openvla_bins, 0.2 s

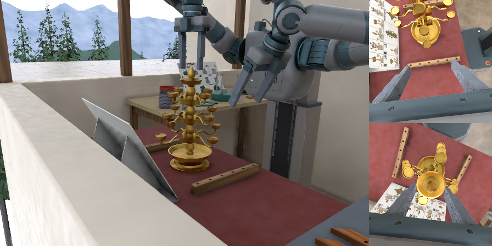R 24 -206 1052, -1 97 26, 75 18 -63, 70. L 184 -70 874, -29 74 61, 81 -15 57, 99. Base. Camera 463, 1 -96 -26

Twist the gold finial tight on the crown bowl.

118 106 142 128 108 121 139 128 128 128 128 128 128 198 128 128 128
